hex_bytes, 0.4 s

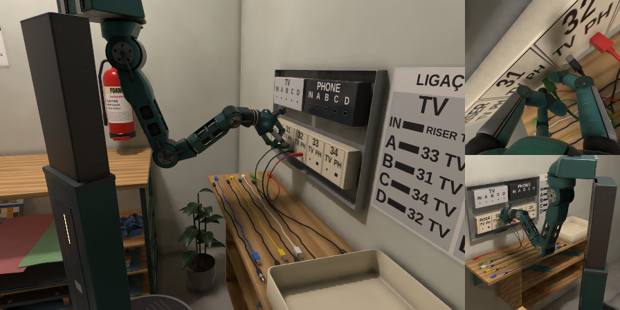R 207 269 1013, 72 68 11, -56 68 -47, 32, tips 0 30 106, 18 10 151, -19 11 152. Base. Camera 493, 0 30 95, 100 -1 0

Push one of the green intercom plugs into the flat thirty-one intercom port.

800800800800800800D518008008007BD7DD816800800800800800800
